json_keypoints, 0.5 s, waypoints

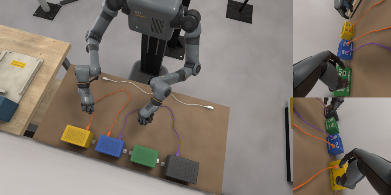R 689 -187 114, 54 -15 -83, 61 75 27, 18, tips 16 23 123, 26 70 125, 6 44 74, -13 40 66. L 650 162 116, 48 27 -83, -69 70 -18, 17, tips 16 -23 123, 26 -70 125, 6 -43 75, -13 -40 66. Base. Camera 883 188 1085, -36 -7 -93, -31 95 5
{"right": {"points": [623.7, -169.2, 213.0, 677.5, -200.9, 108.8, 700.4, -172.6, 118.8], "thumb": [16.3, 22.8, 123.1], "index": [25.6, 69.8, 124.5], "middle": [5.6, 44.1, 74.4], "ring": [-13.1, 39.9, 66.2]}, "left": {"points": [592.3, 129.9, 215.8, 637.4, 174.9, 112.3, 663.2, 148.7, 118.9], "thumb": [16.3, -22.7, 123.1], "index": [25.6, -69.7, 124.6], "middle": [5.6, -43.4, 74.7], "ring": [-13.1, -40.0, 66.2]}, "base": [0.0, 0.0, 0.000]}

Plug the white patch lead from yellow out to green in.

{"right": {"points": [532.4, -142.7, 205.8, 562.9, -198.7, 102.5, 596.3, -184.4, 111.3], "thumb": [16.1, 22.9, 122.9], "index": [25.3, 69.8, 124.5], "middle": [5.6, 44.2, 74.5], "ring": [-13.2, 40.0, 66.0]}, "left": {"points": [499.8, 252.0, 193.5, 519.0, 326.4, 99.4, 554.6, 316.6, 106.5], "thumb": [16.4, -22.6, 123.1], "index": [25.3, -69.8, 124.5], "middle": [5.6, -43.9, 74.1], "ring": [-13.3, -40.6, 65.7]}, "base": [0.0, 0.0, 0.001]}
